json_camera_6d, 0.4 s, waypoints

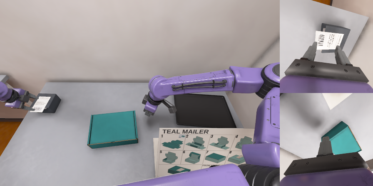R 42 104 632, -17 61 77, -39 68 -62, 0. L -624 62 721, 1 34 94, 3 -94 34, 60. Base. Head -9 53. Camera 739, 0 -60 -80
{"right": {"position": [0.042, 0.104, 0.632], "rotation": [0.905, 0.408, -0.119, -0.388, 0.679, -0.623], "gripper": 0.000}, "left": {"position": [-0.624, 0.062, 0.721], "rotation": [-0.999, -0.025, 0.023, 0.031, -0.938, 0.344], "gripper": 0.060}, "base": [0.000, 0.000, 0.000], "head": [-0.157, 0.924]}

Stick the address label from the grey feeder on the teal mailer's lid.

{"right": {"position": [0.042, 0.103, 0.631], "rotation": [0.906, 0.407, -0.119, -0.387, 0.679, -0.624], "gripper": 0.000}, "left": {"position": [-0.624, 0.073, 0.727], "rotation": [-1.000, -0.022, 0.019, 0.027, -0.939, 0.344], "gripper": 0.060}, "base": [0.000, 0.000, 0.000], "head": [-0.157, 0.924]}
